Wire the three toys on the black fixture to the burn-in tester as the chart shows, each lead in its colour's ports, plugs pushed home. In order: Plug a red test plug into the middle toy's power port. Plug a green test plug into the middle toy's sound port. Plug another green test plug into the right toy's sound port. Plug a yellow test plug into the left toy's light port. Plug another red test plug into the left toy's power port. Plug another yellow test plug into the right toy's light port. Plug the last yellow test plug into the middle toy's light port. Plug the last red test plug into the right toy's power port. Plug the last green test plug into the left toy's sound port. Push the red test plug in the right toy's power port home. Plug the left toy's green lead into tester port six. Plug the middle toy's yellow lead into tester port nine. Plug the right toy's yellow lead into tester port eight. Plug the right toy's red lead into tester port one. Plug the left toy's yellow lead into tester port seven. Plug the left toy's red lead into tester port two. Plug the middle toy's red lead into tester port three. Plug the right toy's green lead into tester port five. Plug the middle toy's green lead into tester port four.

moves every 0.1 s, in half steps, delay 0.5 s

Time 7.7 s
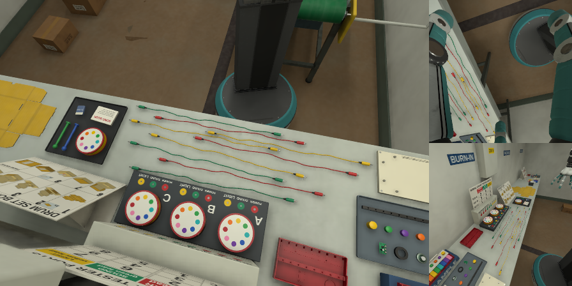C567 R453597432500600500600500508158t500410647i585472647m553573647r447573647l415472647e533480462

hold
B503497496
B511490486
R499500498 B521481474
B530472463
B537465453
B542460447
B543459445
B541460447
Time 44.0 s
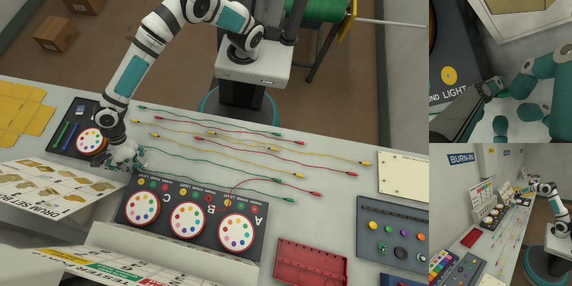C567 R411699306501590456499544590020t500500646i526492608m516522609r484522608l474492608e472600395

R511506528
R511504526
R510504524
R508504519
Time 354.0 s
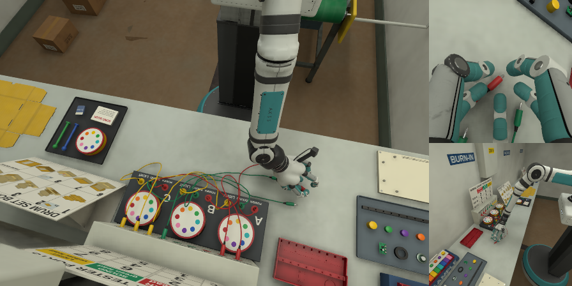C567 R566692290567571475447522418036t500474647i525492646m515521647r484521646l475492646e519558350

R502522495500536500500
R500526496500526500500
R497524497500514500500
R497520497
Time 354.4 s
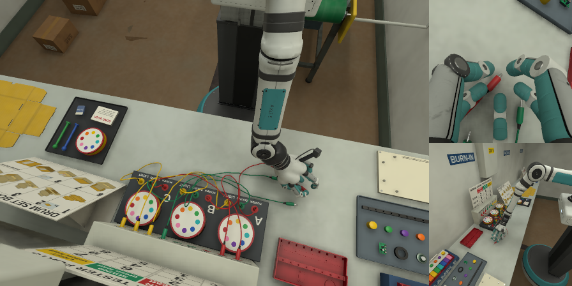C567 R567693289563570466436522427036t500474647i525492646m515521647r484521646l475492646e520557350

R498512494
Rr500501501
Rl499500501
Rl498500501
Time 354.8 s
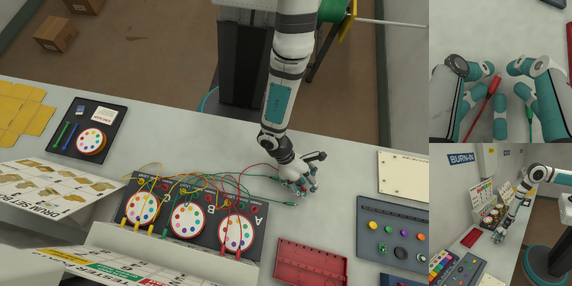C567 R568696289554571454421522442036t500474647i525492646m516521647r484521646l475492646e525557350

R497506497t500502500i499501500m499498500r499500501l499500501
R497508497t500505500i496502500m497496500r501497501l503501501
R498512496i492503500m497496500r502497501l506503501
R498514496t500505500i495501500m497496500r502497501l503502501
R498514496t500505500i495501500m497495500r501497501l503503501
Rt500503500i498500500m498497500r499499501l499502501
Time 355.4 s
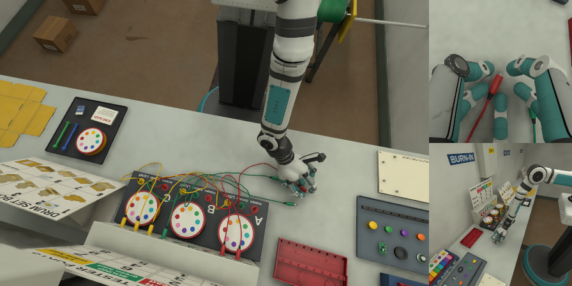C567 R567699288553571453420522444035t500474647i525492646m515521647r486520646l477492646e526559350

R498508496t500503498i494502497m496495497r500496498l503504498
R498498496t500507497i489504495m493492495r503491496l508506496
R498488496t500509495i486505492m492489492r505488493l512507493
R497474497i489504494m494491494r505488494
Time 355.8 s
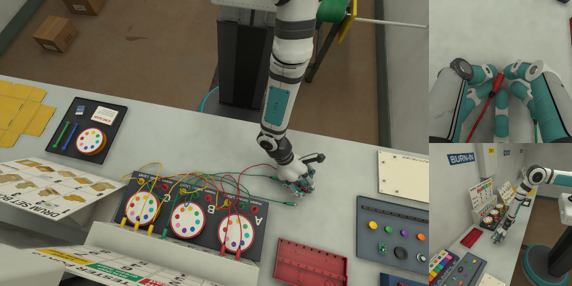C567 R567700288553571453420522444025t500479647i519494647m513518647r491516646l483492646e526560350

R496468500i493502496l510507494
R497474497t500504498m496495497
R499488498500500500500
R498496496
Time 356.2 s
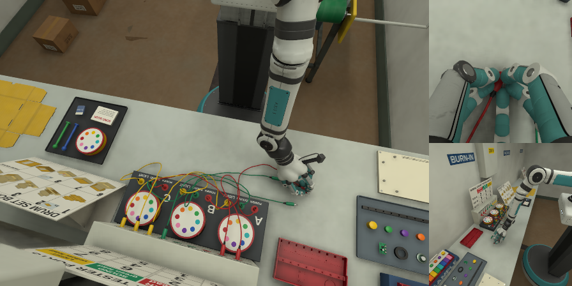C567 R567699288553571453420522444012t500486645i511496644m508510644r494514645l487492645e526560350

hold
Ri494503497
hold
R497498497t500505498m496494497r504488494l510507494
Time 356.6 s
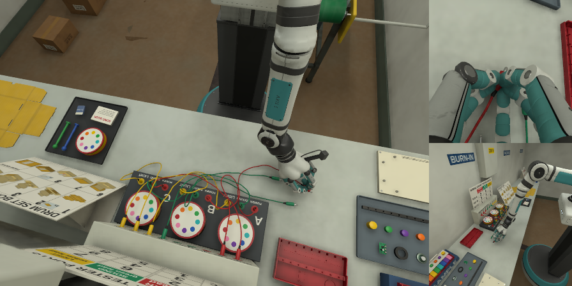C567 R567693288553571453420522444009t500487644i509496642m506508643r495514645l489493645e526554351

R497476497500504500500i494503496m496494496
R496448495499508498500t500496503i507499504m504505504r496500502l495502502
R489416494497514499500r495500502l494503502
R476400495497520499500i506499503r494499502l494503502
R451408492497528497500r495497500l497504501
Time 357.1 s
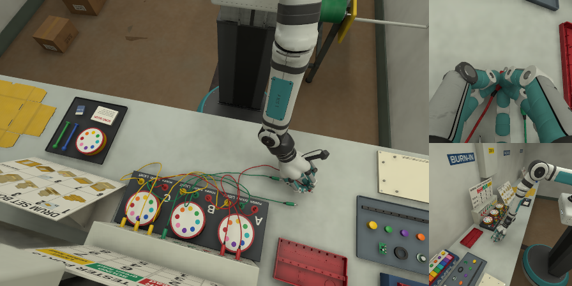C567 R567693288553571453420522444009t500487644i508496643m506508643r495514645l489493645e526553351

R428428486497536497500
R412448484497538497500r498496499
R404462483497538497500l502504499
R403470479497540497500r500495498
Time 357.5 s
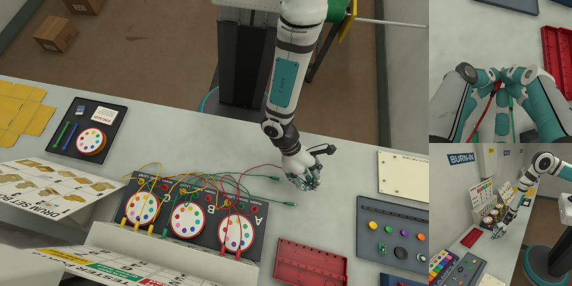C567 R567681288550570449417522449014t500485646i512496645m508511646r493515647l485493647e526543355

R401474475495540498500l503505498
R399482470495538498500r501494498l504505498
R397490464495536498500r501494498l504505497
R396500456495536498500r501494497l505505497
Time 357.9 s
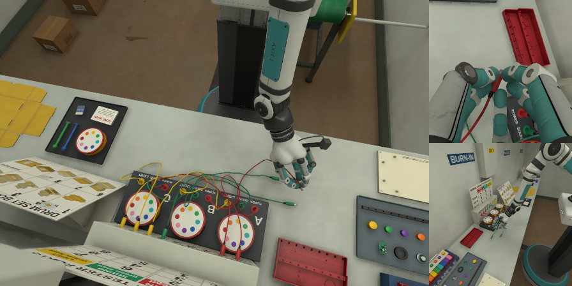C567 R553664286537567436407523470018t500484647i515495646m510513647r489516648l481493648e521528362

R398510451497534497500
R400516446497532497500r500493497l504506497
R403524442497532499500l504506497
R407530436496530500500
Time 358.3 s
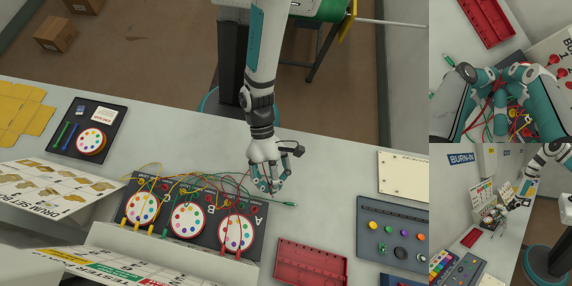C567 R531657281518565426403524498018t500483647i515495646m510513647r489515648l482494648e515524365

R416536431496526500500r500493497l504507497
R435540431497520499500r500492497
R459542437499512498500l504507497
R478536451497506499500
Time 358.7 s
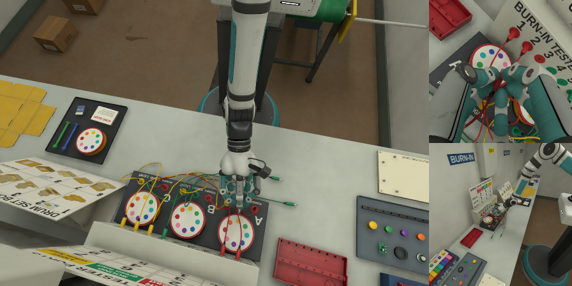C567 R506659270498562422407527524017t500483647i515495646m510513647r490515647l484494647e508528362

R490528465498504501500r499491497
R497516482l504508497
R499508492
Rl505508497
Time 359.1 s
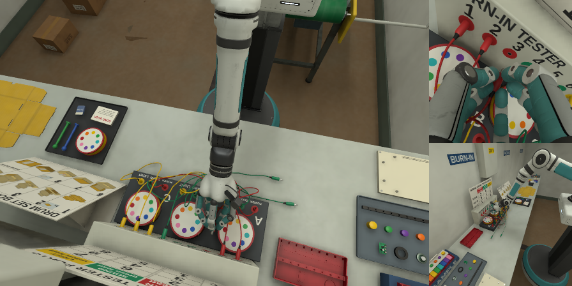C567 R491665258485561422412528539017t500483647i515495646m510513647r491515647l484494647e503541356

Rr499490497
Rl505509497
hold
R493502494
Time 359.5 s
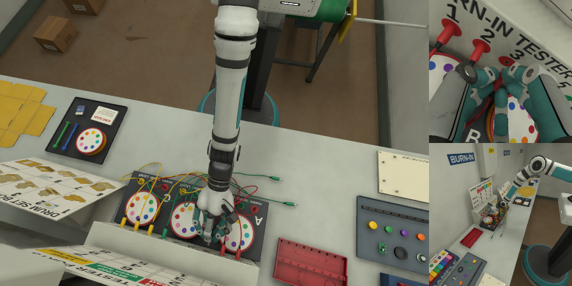C567 R488670250482561422414529542017t500483647i515495646m510513647r491514647l484494647e503549353

R491498489504498498500l505509496
R490498485r498489496
R492500486
R495504489l505510496
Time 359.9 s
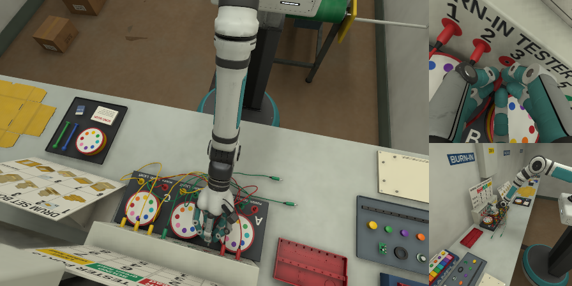C567 R488670250482560422414529542017t500483647i515495646m510513647r491514647l484494647e503549353

R495502489
R494502491
R494504491r498488496
R494504491
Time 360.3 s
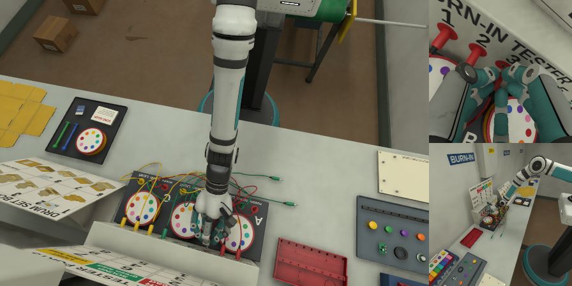C567 R487670248483562423414528542017t500483647i515495646m510513647r491514647l484494647e502549353

Rl505511495
Rr498488495
hold
hold
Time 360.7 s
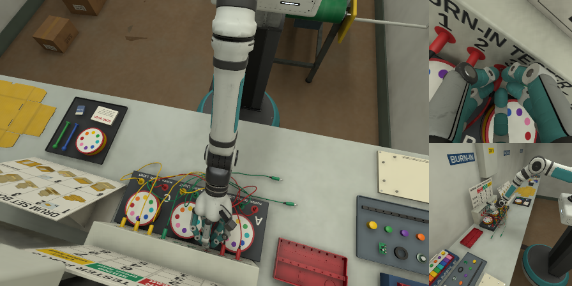C567 R487669247483562423414528542017t500483647i515495646m510513647r491514647l484494647e502550353

R496500495494500500500r499487495
R496498495488500503500
R493498494484500504500
R493500494484500502500l506512495
R495502493486500502500l507512495
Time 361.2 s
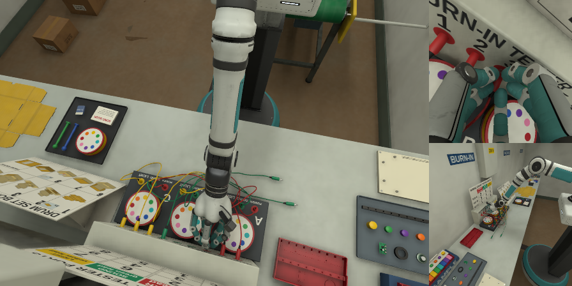C567 R486670246483562423414528542017t500483647i515495646m510513647r490514647l484494647e502550353

R495502493
R495500493496500502500r499486494
Rr500486494l508512494
Rl509512494
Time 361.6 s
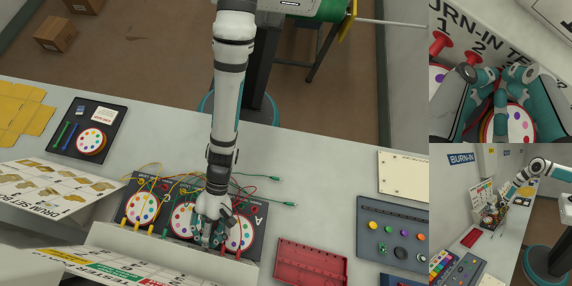C567 R486668246482556419413529540017t500483647i515495646m510513647r490514647l483494647e502551353

hold
R496502491
R497504488r500485493l510512493
R497504486
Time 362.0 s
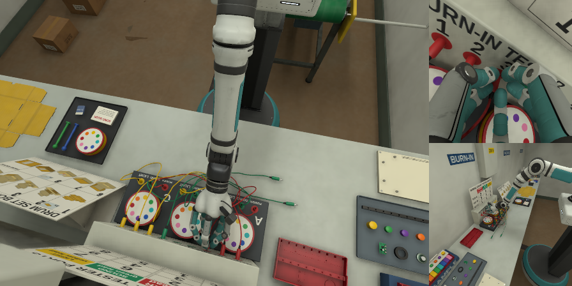C567 R486668246481552416413531538017t500483647i515495646m510513647r490514647l483494647e502552352

R496502484
R495502483l510512493
hold
R495502487r501484493l511513493
R495500487
